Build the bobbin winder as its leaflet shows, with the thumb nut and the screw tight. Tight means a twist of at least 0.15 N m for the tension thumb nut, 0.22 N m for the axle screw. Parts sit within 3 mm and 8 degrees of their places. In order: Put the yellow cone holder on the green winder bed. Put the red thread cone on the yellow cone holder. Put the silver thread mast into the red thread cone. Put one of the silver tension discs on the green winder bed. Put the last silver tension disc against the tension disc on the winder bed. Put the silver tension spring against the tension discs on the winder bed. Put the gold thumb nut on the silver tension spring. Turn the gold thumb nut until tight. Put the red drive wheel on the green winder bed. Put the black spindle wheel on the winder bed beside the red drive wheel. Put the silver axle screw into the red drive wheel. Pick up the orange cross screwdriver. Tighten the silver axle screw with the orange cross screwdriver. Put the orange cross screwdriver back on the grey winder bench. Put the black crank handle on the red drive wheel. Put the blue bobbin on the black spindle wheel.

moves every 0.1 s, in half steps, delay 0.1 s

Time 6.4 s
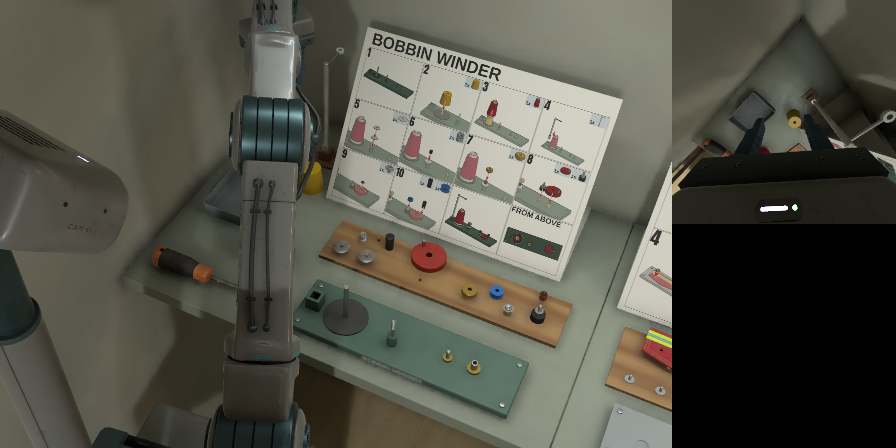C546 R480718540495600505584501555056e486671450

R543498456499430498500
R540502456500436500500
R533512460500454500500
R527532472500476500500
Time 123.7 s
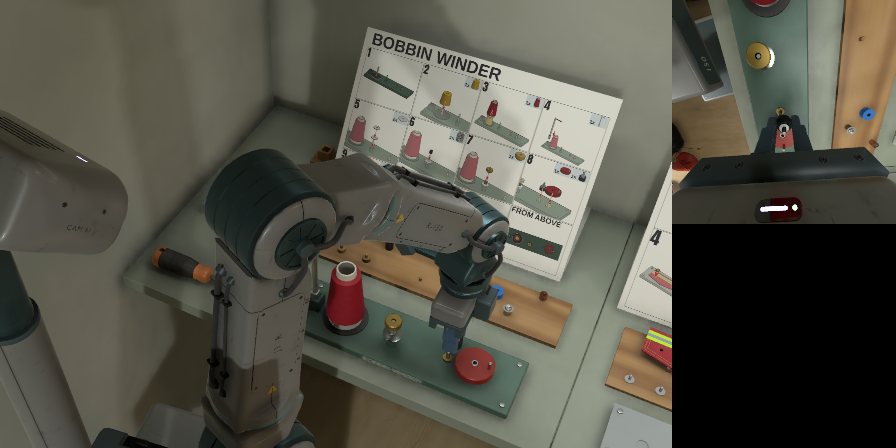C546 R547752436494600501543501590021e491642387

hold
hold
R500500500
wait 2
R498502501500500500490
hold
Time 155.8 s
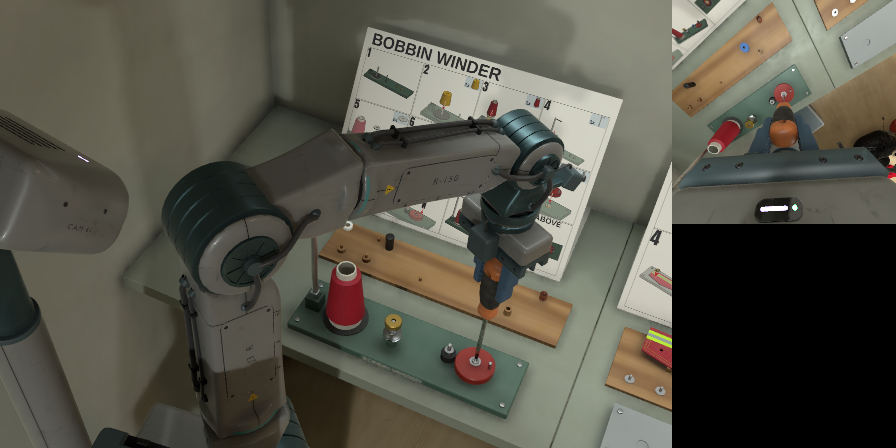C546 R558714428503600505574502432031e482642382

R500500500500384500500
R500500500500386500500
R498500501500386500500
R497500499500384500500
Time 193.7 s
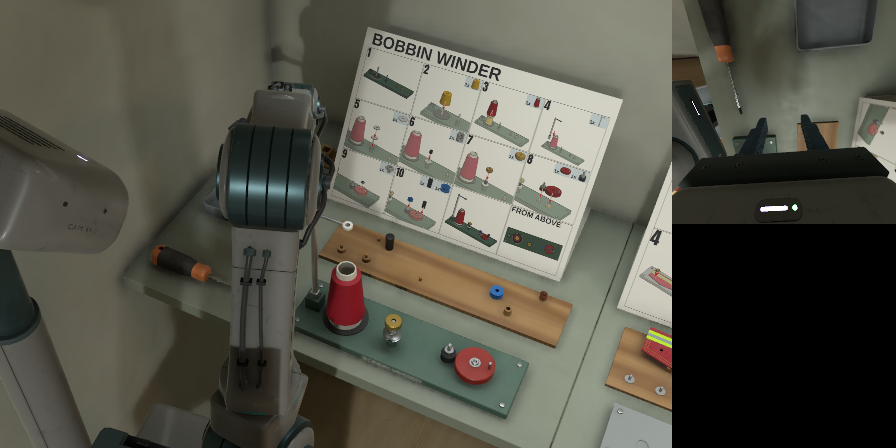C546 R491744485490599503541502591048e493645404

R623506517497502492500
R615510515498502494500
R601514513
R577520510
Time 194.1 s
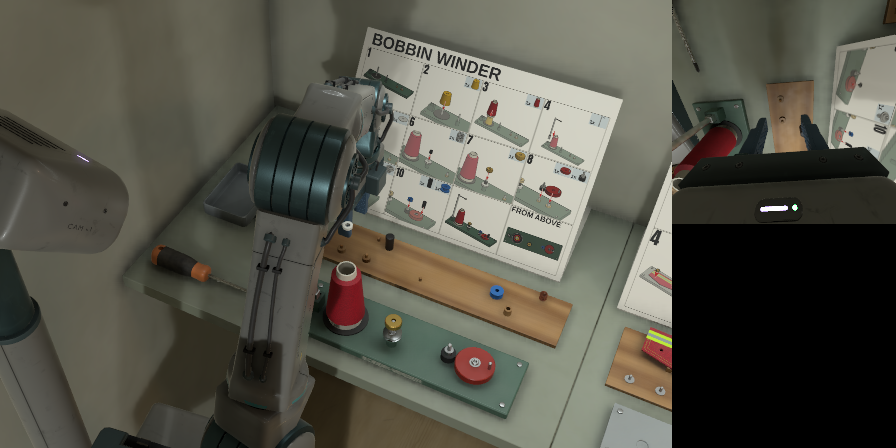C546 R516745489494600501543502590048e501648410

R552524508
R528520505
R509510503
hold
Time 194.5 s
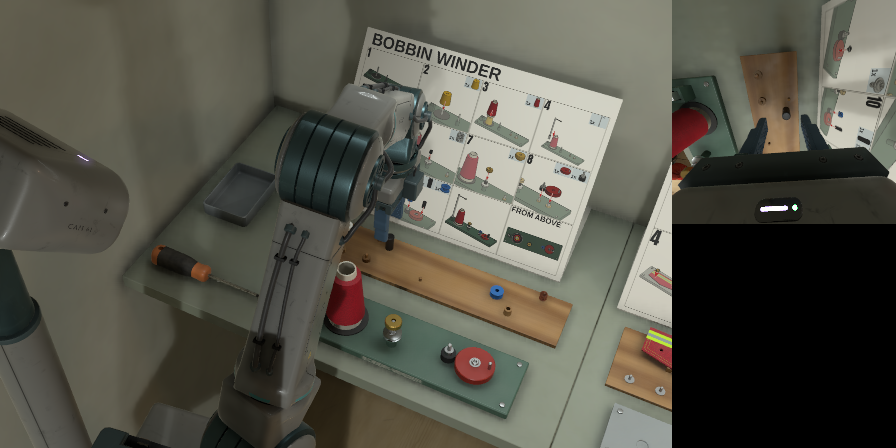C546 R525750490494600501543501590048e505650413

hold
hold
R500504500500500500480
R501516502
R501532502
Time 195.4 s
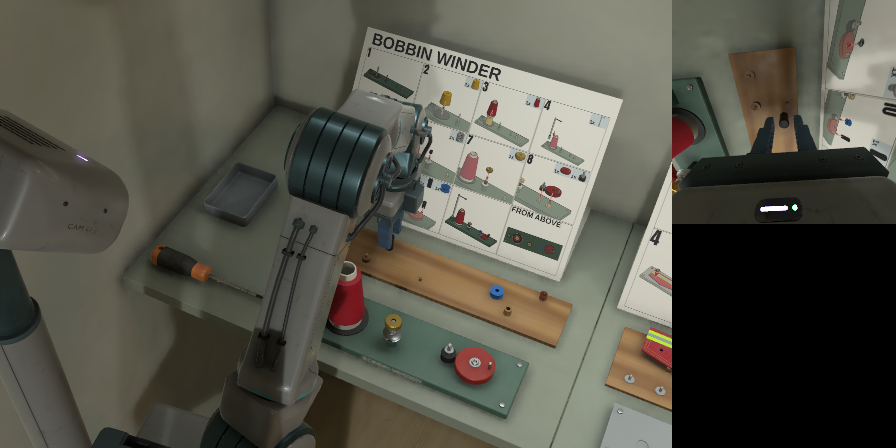C546 R525758491494600501544501590028e507652417

hold
R500500500
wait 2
R500500500500500500481
hold
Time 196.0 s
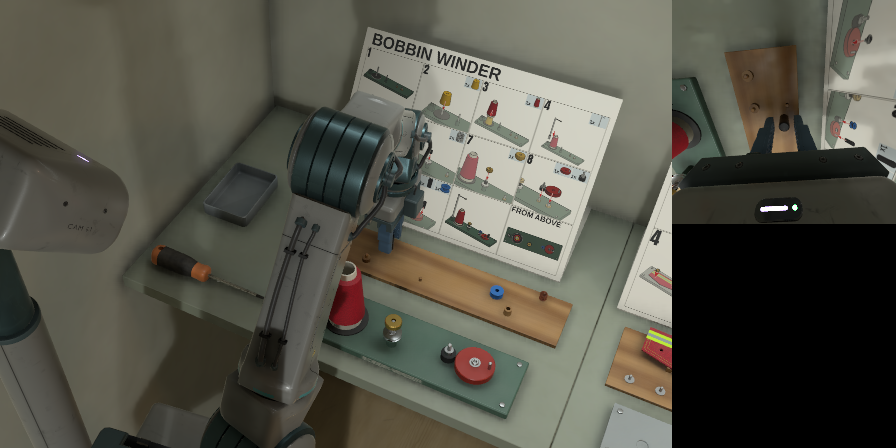C546 R526759491494600502544501590028e507652417

hold
hold
R500492500
R500480500
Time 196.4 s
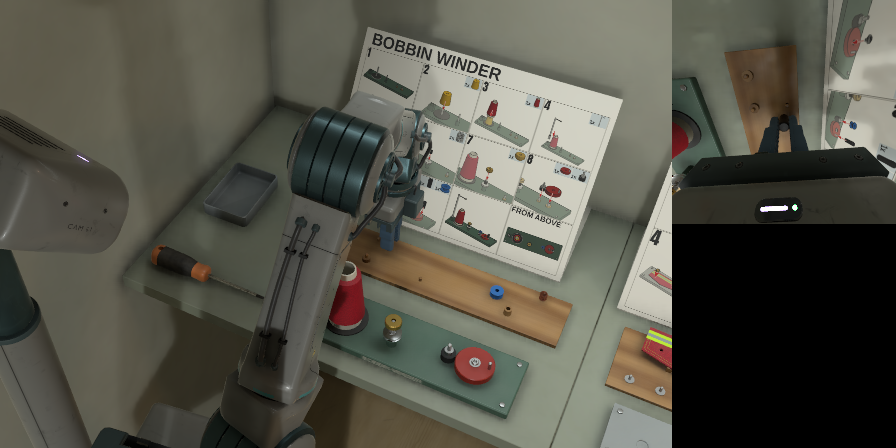C546 R526758491494600502544501590014e507652417

R502464496
R507450485
R518444466
R532450441
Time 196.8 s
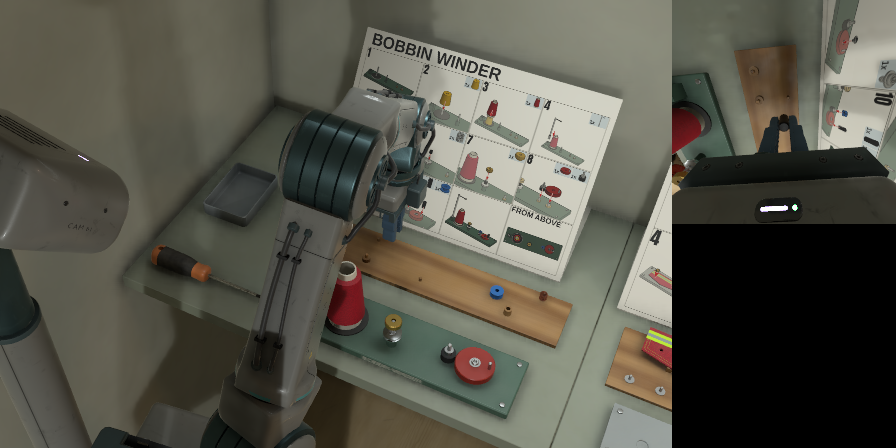C546 R527749488494600502544501590014e504649411

R545462418
R556476401
R559488392
R558496390
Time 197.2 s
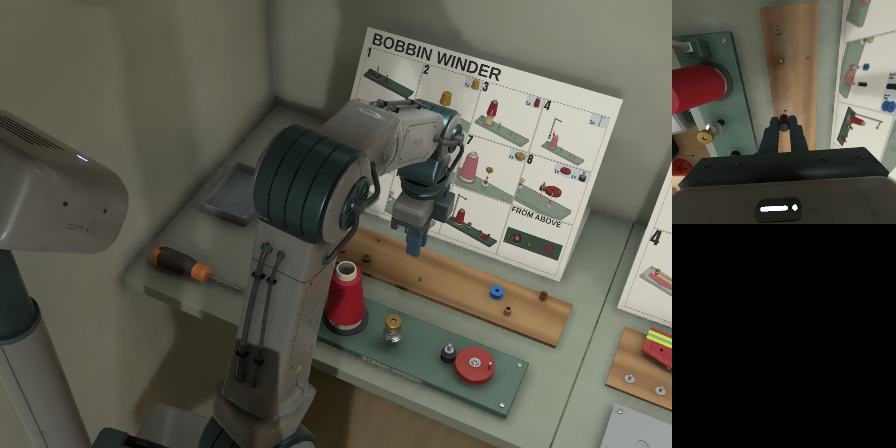C546 R538744469494600502544501590014e499644398

R559500392
R560500390
R562502392
R559502396
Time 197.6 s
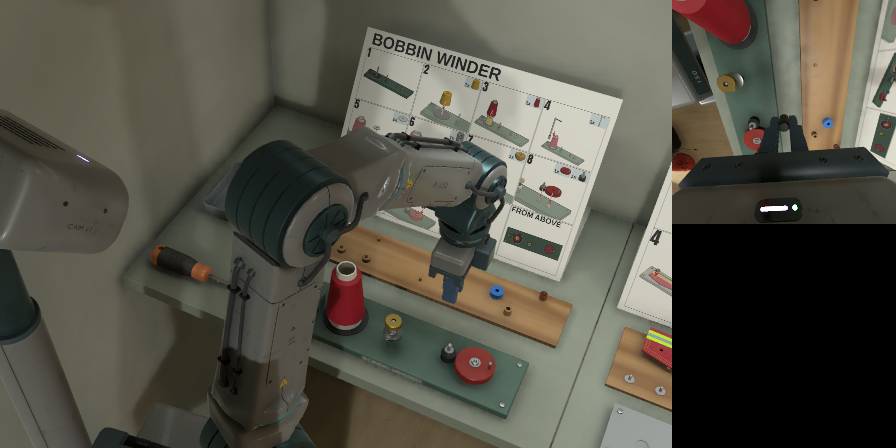C546 R550744446494600502544501590014e495643390

R551506409
R543512424
R529518446
R517518469
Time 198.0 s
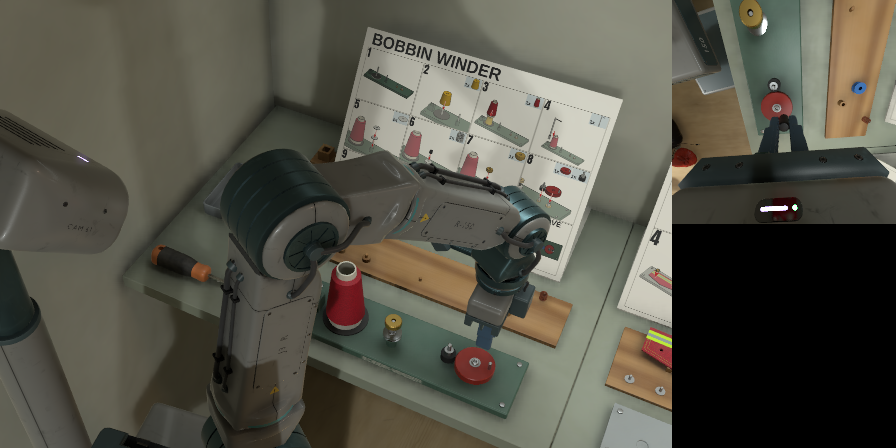C546 R560746431494600502544501590014e495643388

R507516485
hold
R500504500
hold
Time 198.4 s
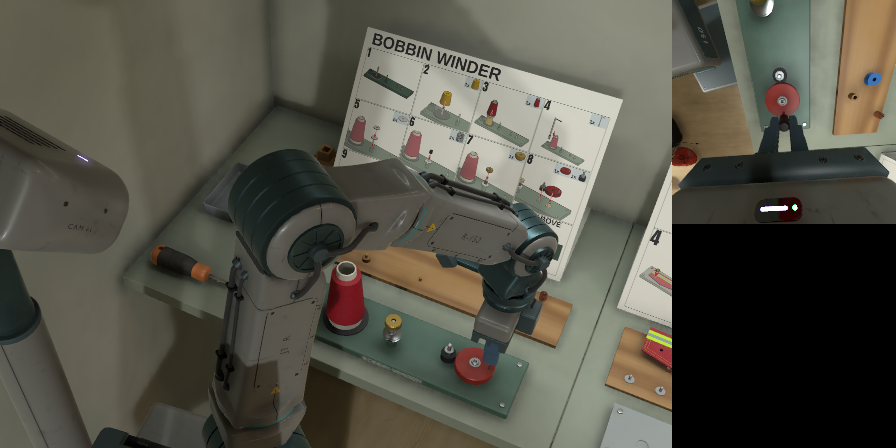C546 R561748429494600502544501590014e496643388

R498502501
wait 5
R500502500
R502506499
R502508499
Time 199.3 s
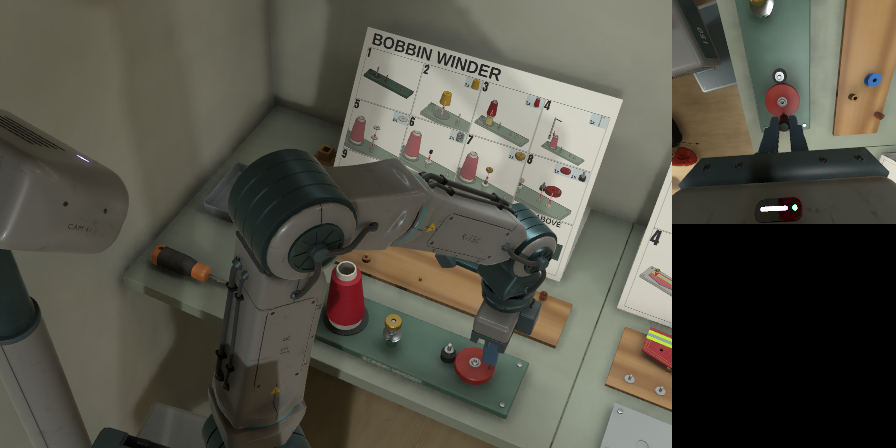C546 R560749429494600502544501590014e497643388

R502506499
R500506500
R500506500
R500508500
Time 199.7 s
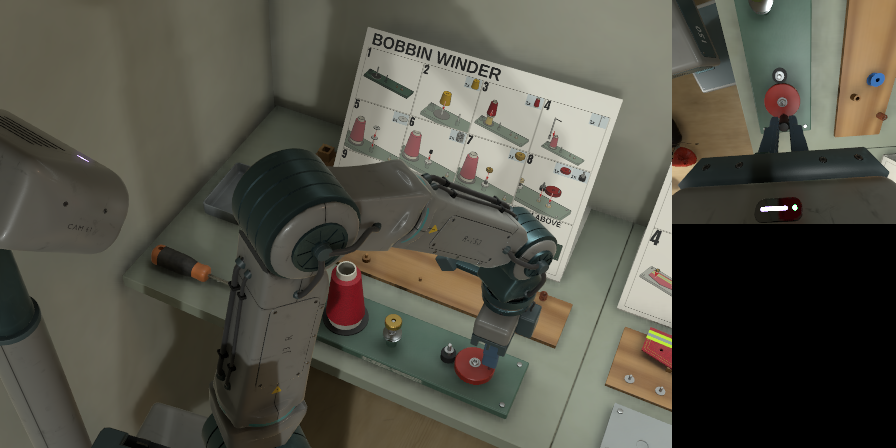C546 R560750429494600502544501590014e497643389

R500508500
R500510500
R498510501
R498510501
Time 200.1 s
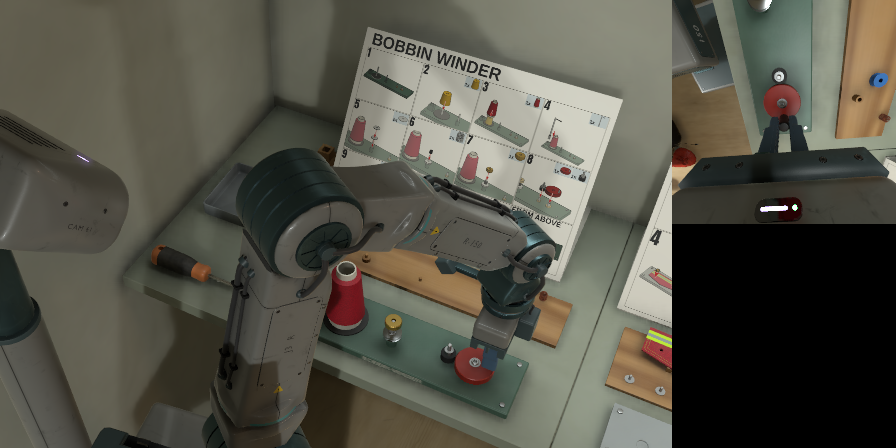C546 R561752429494600502544501590014e498643389

R500510500
R499508498
R499504498
hold
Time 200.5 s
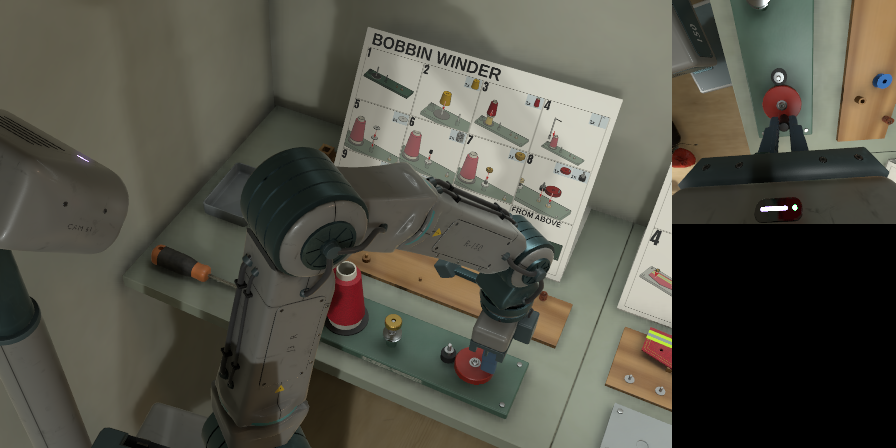C546 R560753429494600502544501590014e499643389

hold
R500500500
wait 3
R500500500500500500520
hold
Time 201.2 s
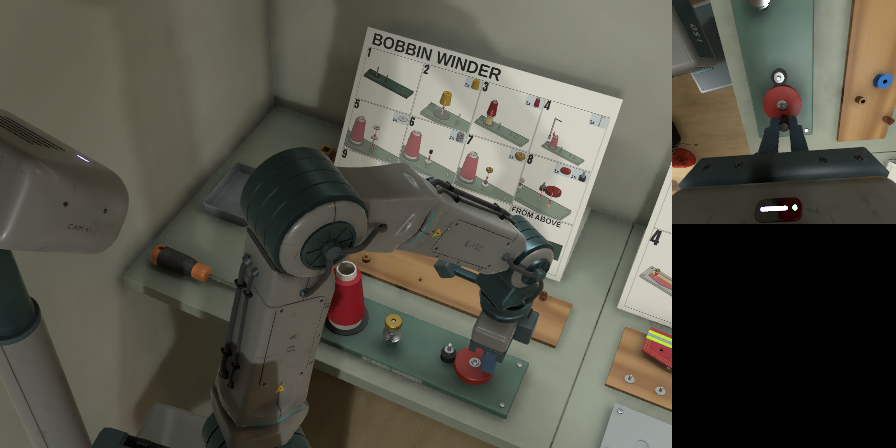C546 R560753429494600502544501590016e499643389

hold
hold
R500494500
R499482498
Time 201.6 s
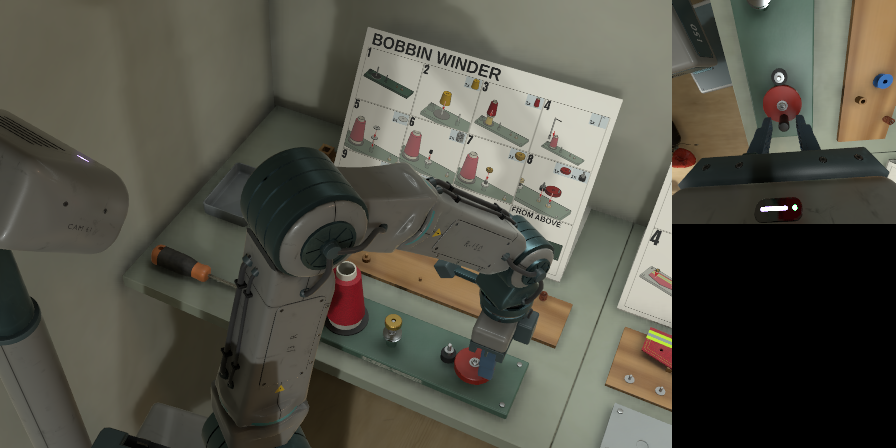C546 R560753429494600502544501590034e499643389

R498468504
R499452513
R504446534
R511452563
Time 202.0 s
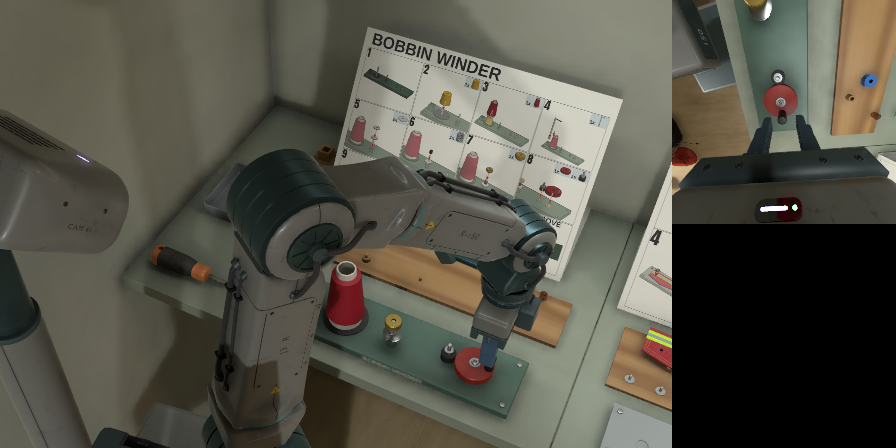C546 R560744432494600502544501590034e495643388

R519468591
R523486611
R521504615
R519518606
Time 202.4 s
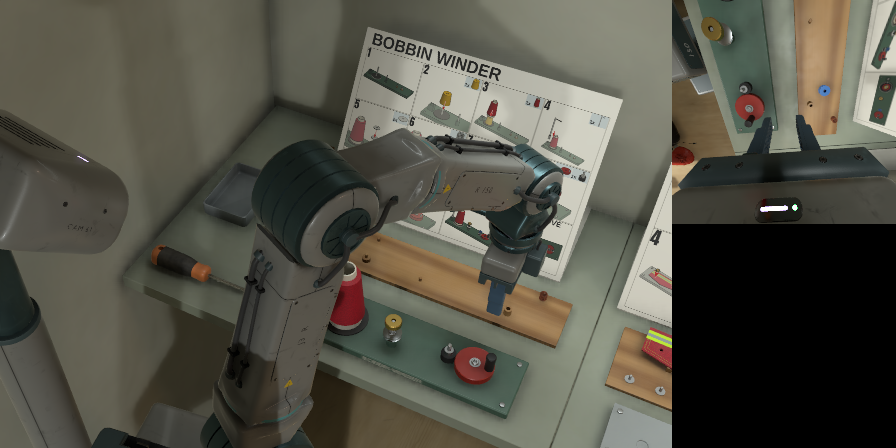C546 R564740452494600501544502590034e505645396

R517532588
R513548564
R509556542
R506550520
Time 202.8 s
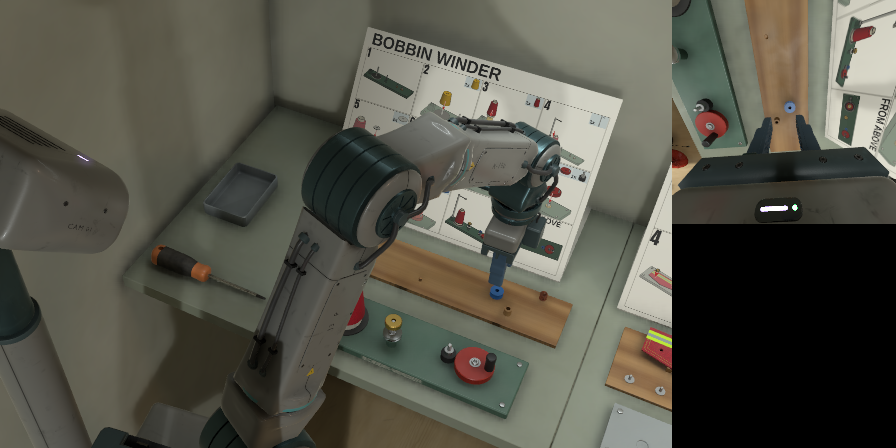C546 R567749467494600501544502590034e514650406

R503536508
R501520502
hold
hold
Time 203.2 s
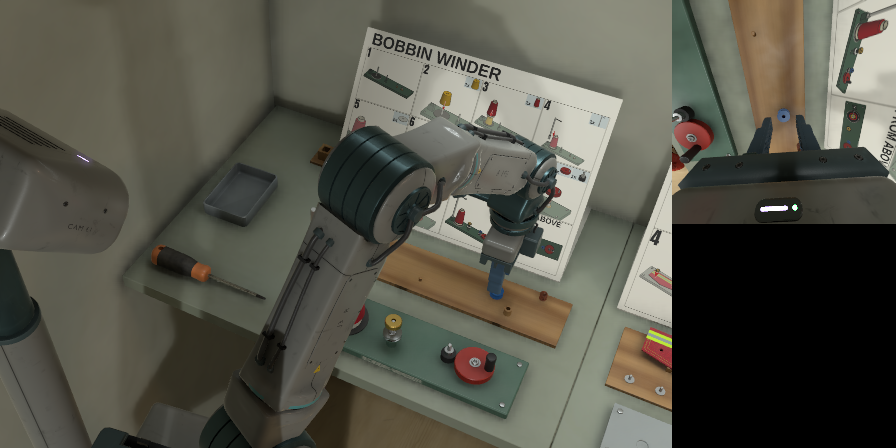C546 R567754468494600501544501590034e516652408

hold
R500512500
R500524500
R500534500
R502532499
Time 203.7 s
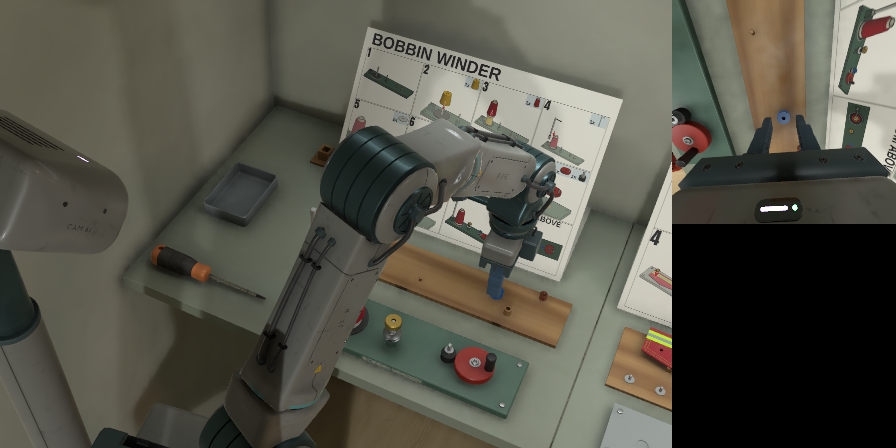C546 R567757468494600502544501590034e517652409

R499522498
R499510498
R500502500
hold
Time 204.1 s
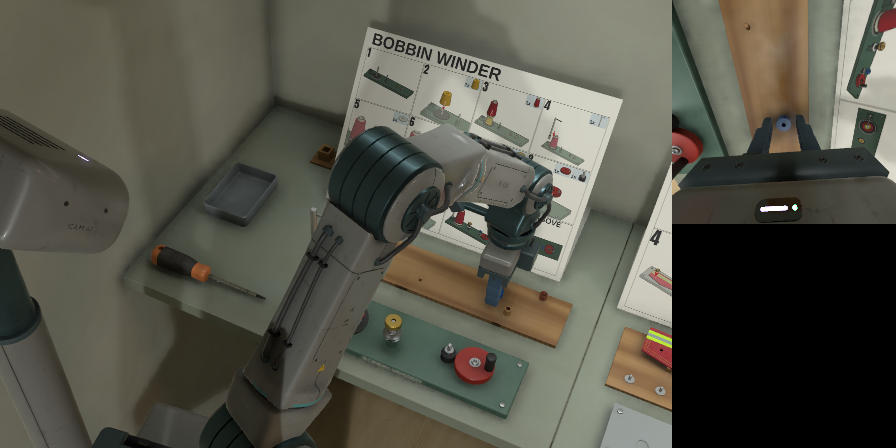C546 R567761468494600502544501590034e519653410

hold
hold
R500500500500500500479
hold
hold
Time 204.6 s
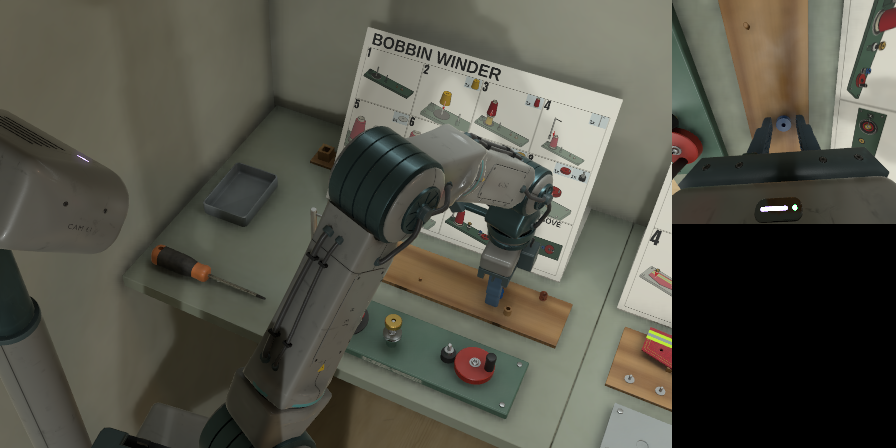C546 R567761468494600502544501590020e519653410

hold
R500498500
R500488500
R499474498500500500490
R495454496
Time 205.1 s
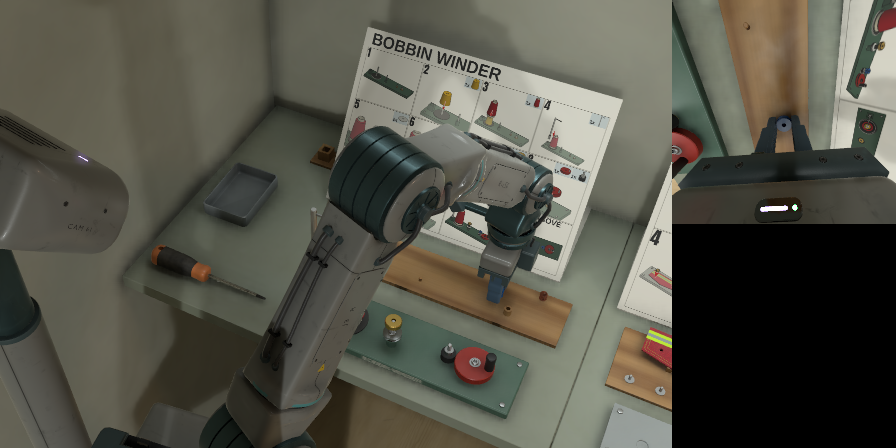C546 R567760468494600502544501590020e518653410

R489442488
R478440469
R467448445
R454464422
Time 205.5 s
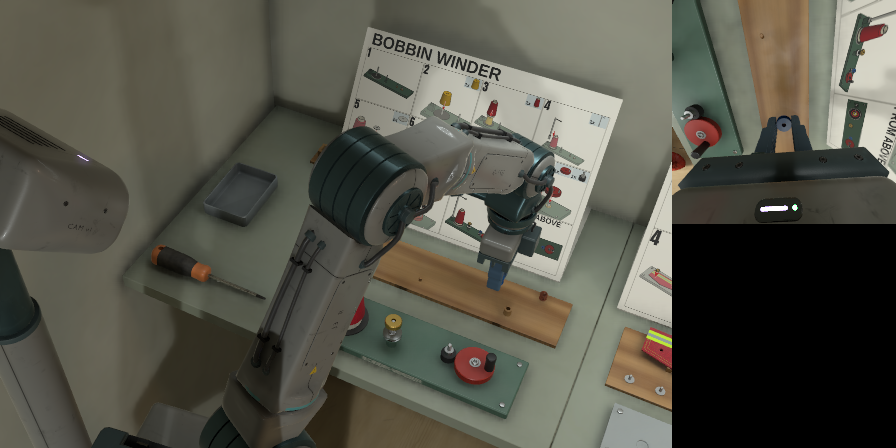C546 R564749463494600502544501590020e510648402

R444480408
R437496405
R439506411
R448514429
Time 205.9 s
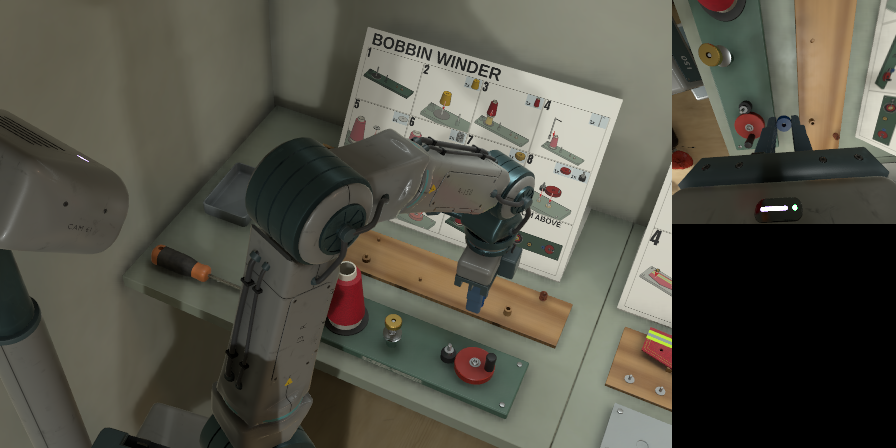C546 R553745445494600502544500590020e494643390

R460516445
R477518467
R490518485
R498512497
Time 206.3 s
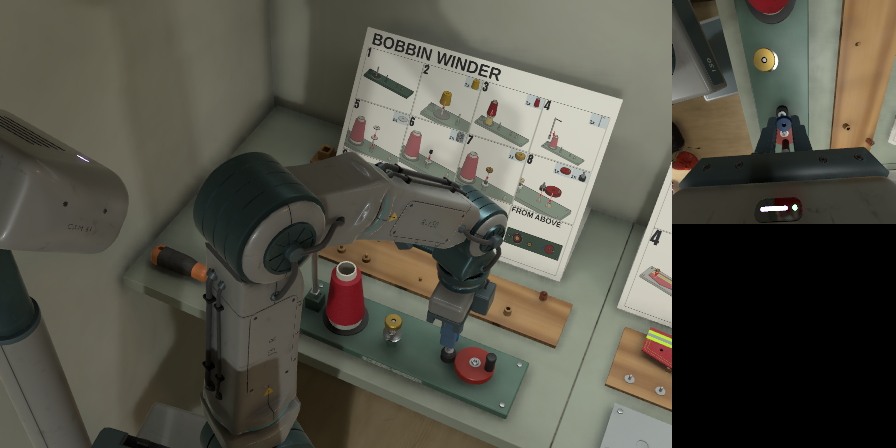C546 R546749435494600502544501590020e489642386

R500506500
hold
R501500502
hold
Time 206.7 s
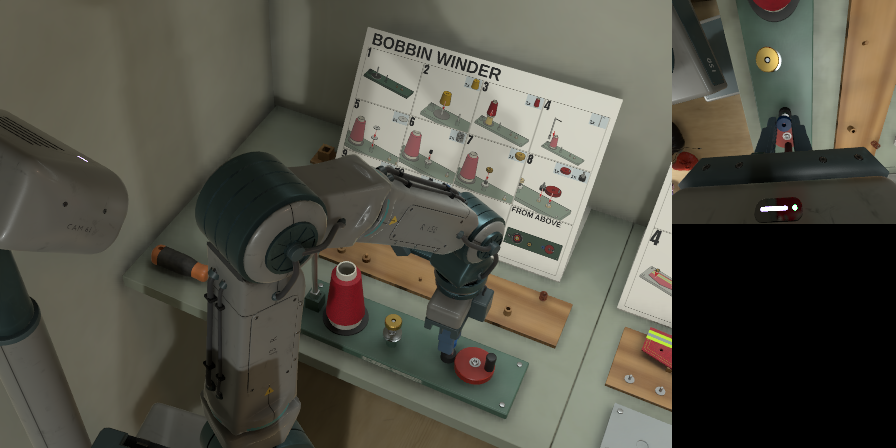C546 R546750435494600502544501590020e490642386

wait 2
R503500501
R504502502
R504504502
R501504502
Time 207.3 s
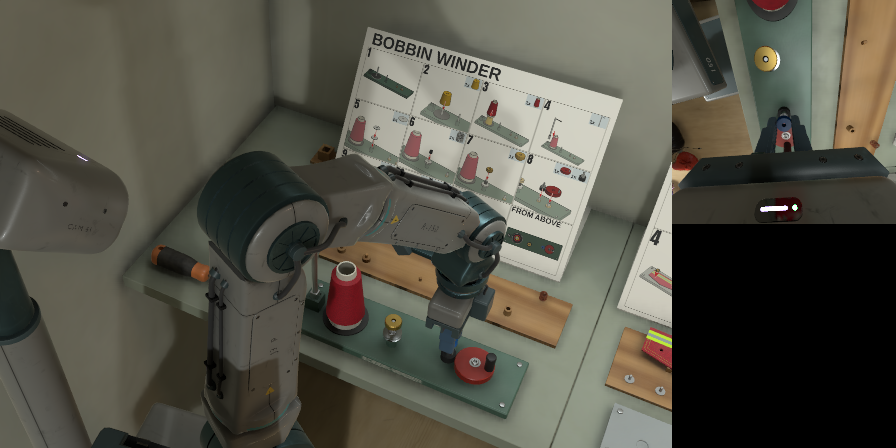C546 R546750435494600502544501590020e490642387

R500504500
R500504500
R500504500
R500506500
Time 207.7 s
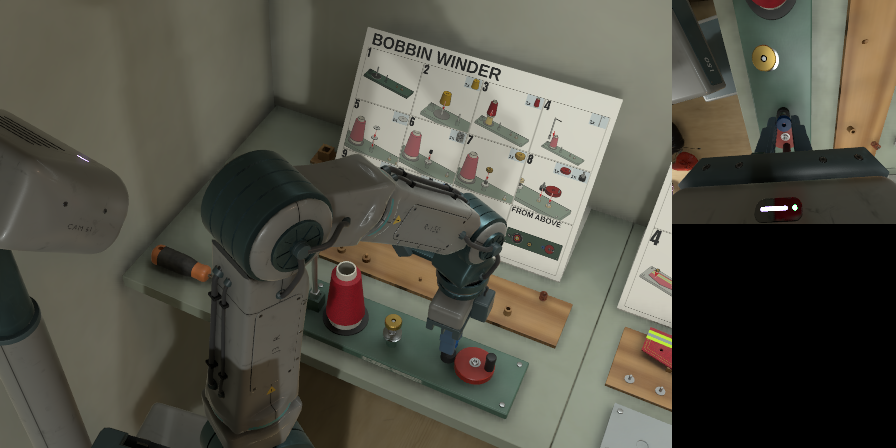C546 R547751435494600502544501590020e491642387

R500508500
R500508500
R500512500
R500500500
hold
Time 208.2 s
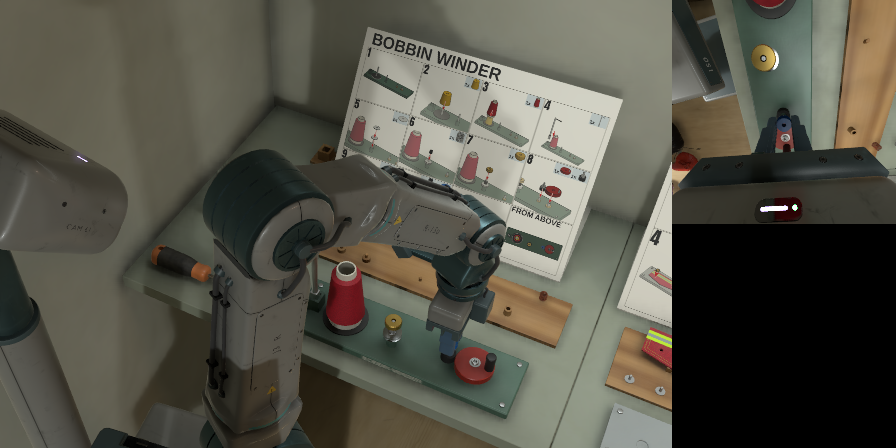C546 R546752435494600502544501590020e491642387

hold
hold
hold
hold
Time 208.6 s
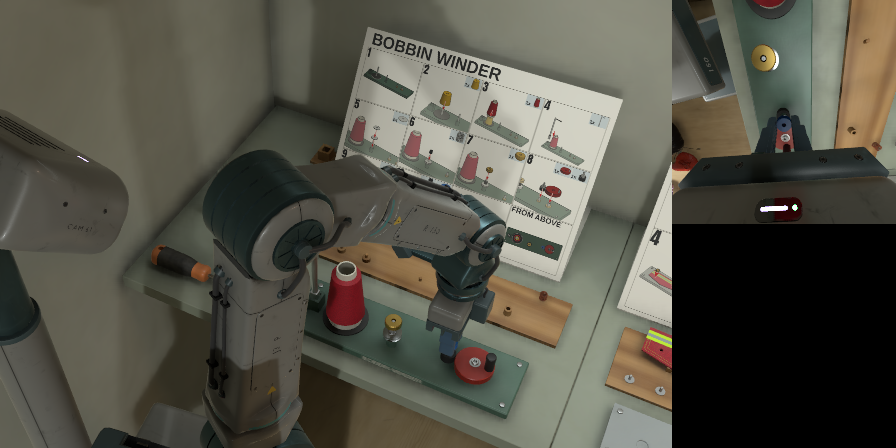C546 R546752435494600502544501590020e491642387

hold
R502500499
R503502501
hold
R501502504
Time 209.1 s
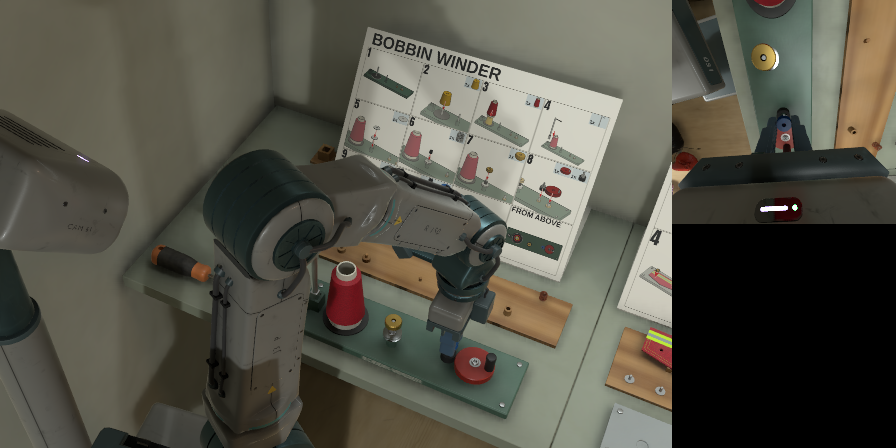C546 R547752435494600502544501590020e491642387

R498500504
R497500502
R497500499
R498500497
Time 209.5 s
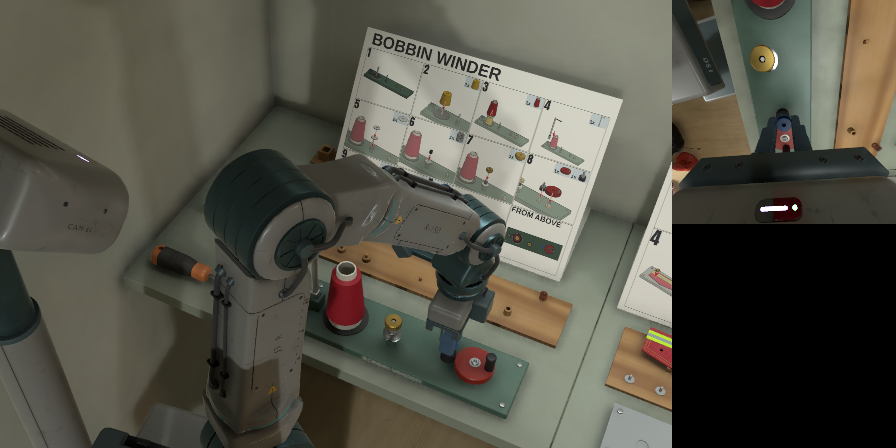C546 R546752436494600501544501590020e491642387

R499500496
R502500496
R504500499
R504502502
